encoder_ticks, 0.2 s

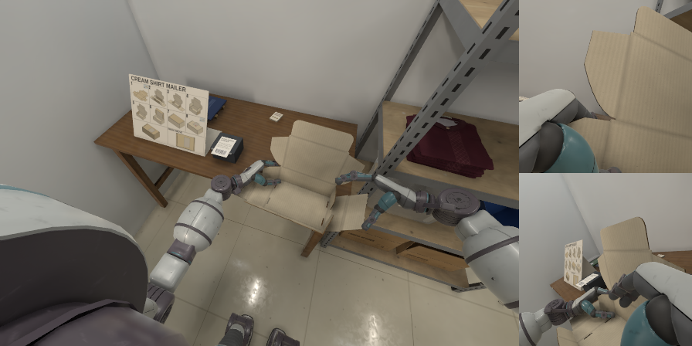R joints 27 56 -40 102 125 -51 -19, 495 -150 175, -46 72 -52, 79 59 13, 119, tips 22 -25 145, 30 138 149, 6 138 150. L joints 6 12 -1 87 98 -41 -40, 618 120 18, 25 -84 -47, -90 -2 -44, 18, tips 29 -44 151, 30 -84 154, 6 -81 154. Torso joints 565. Base. Camera 101 25 756, 56 20 -80, 33 -94 0
2358,2683,1590,3212,3475,1472,1827,119,22,-25,145,30,138,149,6,138,150,2116,2186,2036,3038,3158,1581,1597,18,29,-44,151,30,-84,154,6,-81,154,565,0,0,2048

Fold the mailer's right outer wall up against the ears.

2403,2666,1558,3233,3374,1492,1823,119,22,-23,146,30,127,154,6,127,154,2116,2180,2037,3030,3163,1578,1583,26,21,-34,153,30,-82,154,6,-81,154,565,0,0,2048
